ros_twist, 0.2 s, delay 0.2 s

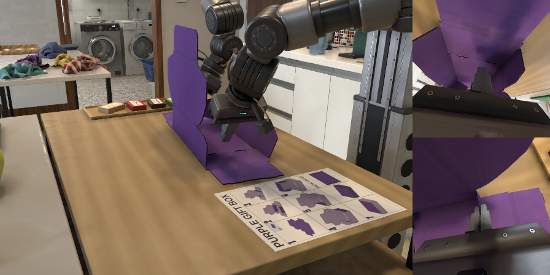R 553 -105 51, 57 -5 -82, -9 -100 0, 2. L 553 145 55, -2 -57 -82, 100 -7 3, 0. Base. Camera 938 903 351, -38 -86 -33, -91 40 0

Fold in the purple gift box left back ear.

right_twist: {linear: {x: 0.000, y: 0.000, z: 0.000}, angular: {x: 0.00, y: 0.00, z: 0.00}}
right_gripper: {position: 0.000}
left_twist: {linear: {x: 0.158, y: 0.095, z: -0.010}, angular: {x: -0.28, y: 0.09, z: -0.01}}
left_gripper: {position: 0.000}
cmd_vel: {linear: {x: 0.000, y: 0.000}, angular: {z: 0.00}}
